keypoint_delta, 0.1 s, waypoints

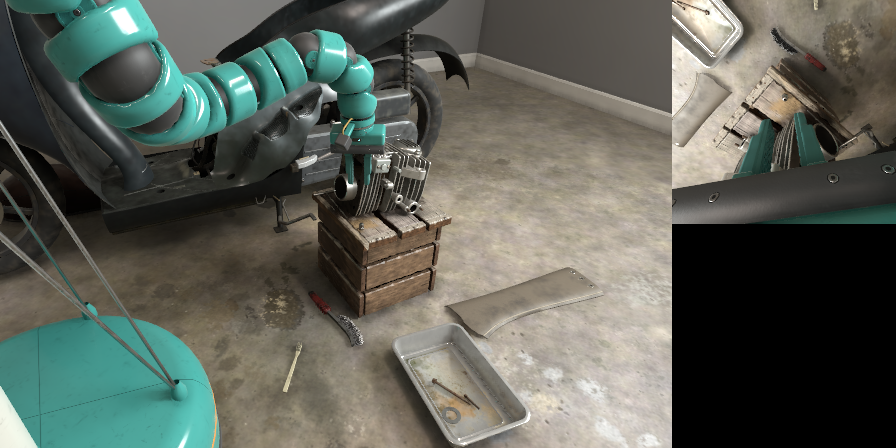R 51 460 905, 5 99 10, -99 4 15, 24. Camera 884, 0 54 84, 100 0 0

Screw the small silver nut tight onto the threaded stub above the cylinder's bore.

R500538500500499500500499500
